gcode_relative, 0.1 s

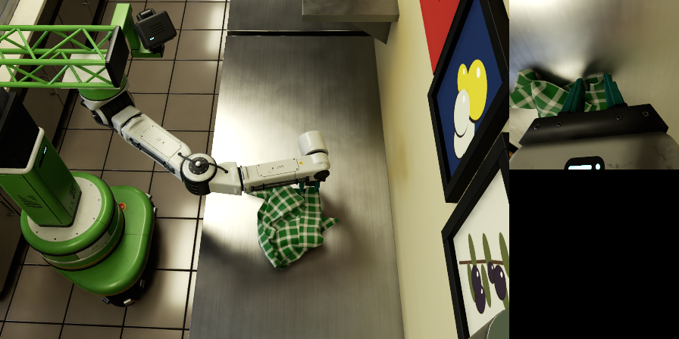R 935 -120 924, 0 0 -100, 100 -1 0, 36. Camera 871 -966 2339, -7 54 -84, 100 6 -5

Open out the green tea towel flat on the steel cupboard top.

G91 G1 X-0.3 Y-0.2 Z-1.2
